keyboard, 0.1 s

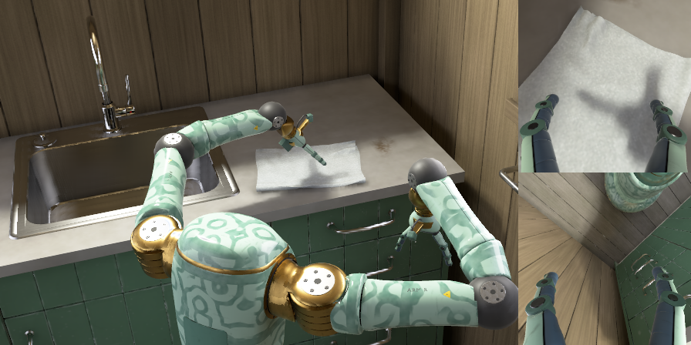R 247 870 1093, 0 100 0, -86 0 51, 83, tips 0 -50 96, 0 49 97. L 66 903 1551, 53 79 30, 47 2 -88, 83, tips 0 48 96, 0 -47 97. Camera 1856, -4 52 85, 100 7 0

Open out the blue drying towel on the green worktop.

L> d3 r4 s3 i1 q3 l2
